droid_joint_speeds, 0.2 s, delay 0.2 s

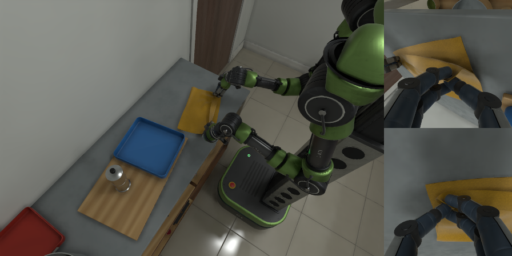R joints -28 -6 106 -40 -84 -81, 483 -84 24, 31 17 -93, -43 90 2, 0, tips 0 -4 145, 12 4 147, -12 1 147. L joints -2 -27 127 -11 -73 -83, 395 163 59, 42 -50 -75, 21 86 -46, 0, tips 0 3 145, 12 -3 147, -12 1 146. Torso joints 606. Base. Camera 184 694 978, 26 -45 -85, -84 -55 4

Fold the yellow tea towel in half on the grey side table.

[0.01, -0.03, 0.11, 0.01, -0.06, -0.06, 1.00, 0.000, 0.005, -0.001, 0.000, 0.000, 0.000, 0.000, 0.000, 0.000, 0.00, 0.00, 0.00, 0.00, 0.00, 0.00, 1.00, 0.000, 0.000, 0.000, 0.000, 0.000, 0.000, 0.000, 0.000, 0.000, 0.000, 0.000, 0.000, 0.00]
